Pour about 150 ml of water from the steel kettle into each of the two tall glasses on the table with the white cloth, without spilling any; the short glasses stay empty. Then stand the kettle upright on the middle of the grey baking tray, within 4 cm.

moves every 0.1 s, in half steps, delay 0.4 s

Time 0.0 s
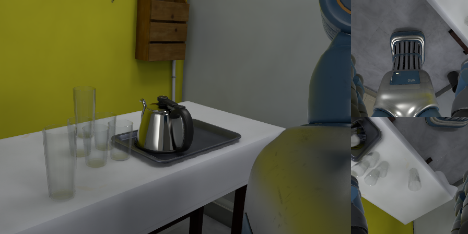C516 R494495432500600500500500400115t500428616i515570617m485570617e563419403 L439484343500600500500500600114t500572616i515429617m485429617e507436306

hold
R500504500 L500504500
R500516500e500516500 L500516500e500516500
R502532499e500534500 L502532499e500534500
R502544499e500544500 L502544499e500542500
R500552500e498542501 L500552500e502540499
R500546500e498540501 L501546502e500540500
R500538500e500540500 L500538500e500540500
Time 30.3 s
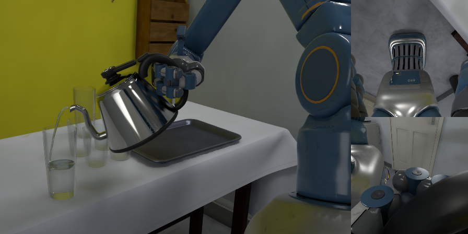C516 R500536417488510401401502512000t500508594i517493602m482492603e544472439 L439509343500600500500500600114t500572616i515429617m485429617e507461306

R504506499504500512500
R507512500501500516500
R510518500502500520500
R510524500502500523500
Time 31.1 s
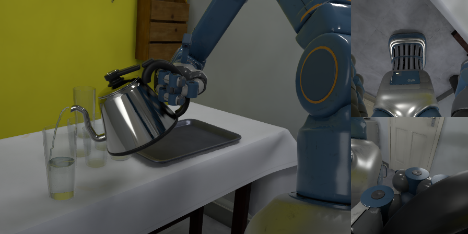C516 R501541418487508401401493512000t500508594i517493602m482492603e545474441 L439509343500600500500500600114t500572616i515429617m485429617e507461306

R504526499503500525500
R503522500502500523500
R503516500503500518500
R502508499503500515500
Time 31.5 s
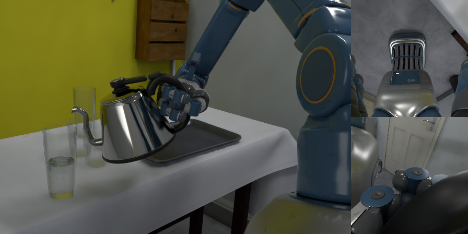C516 R503549418486505401403479513000t500508594i517493602m482492603e545481445 L439509343500600500500500600114t500572616i515429617m485429617e507461306

R502502499
hold
hold
hold
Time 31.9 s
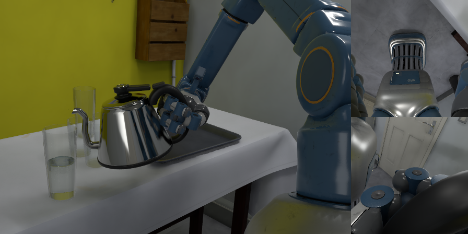C516 R503554418486502401406470513000t500508594i517493602m482492603e545486448 L439509343500600500500500600114t500572616i515429617m485429617e507461306

hold
hold
hold
hold
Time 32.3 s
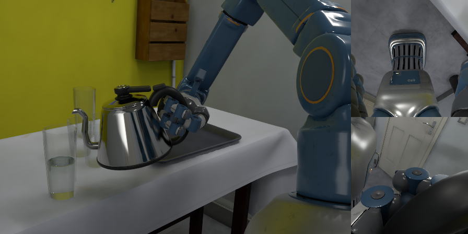C516 R503555418486502401406468513000t500508594i517493602m482492603e545487449 L439509343500600500500500600114t500572616i515429617m485429617e507461306

hold
hold
hold
hold
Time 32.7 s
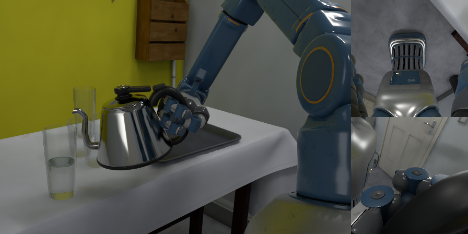C516 R503555418486502401406468513000t500508594i517493602m482492603e545487449 L439509343500600500500500600114t500572616i515429617m485429617e507461306

hold
hold
hold
hold
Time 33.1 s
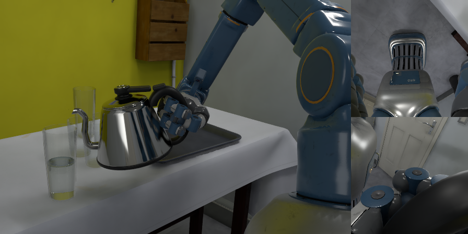C516 R503555418486502401406468513000t500508594i517493602m482492603e545487449 L439509343500600500500500600114t500572616i515429617m485429617e507461306

R504490502504500509500
R507486507504502512500
R515478514503504515500
R519472521503508518500
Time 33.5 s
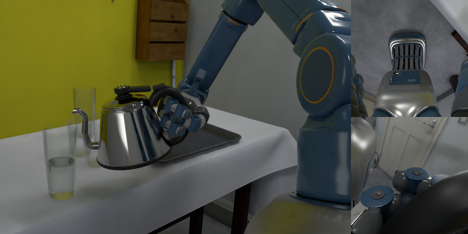C516 R503555418486502401406468513000t500508594i517493602m482492603e545487449 L439509343500600500500500600114t500572616i515429617m485429617e507461306

R516470530501510519500
R509474538501512516500
R494482543502516513500
R481488550502518510500
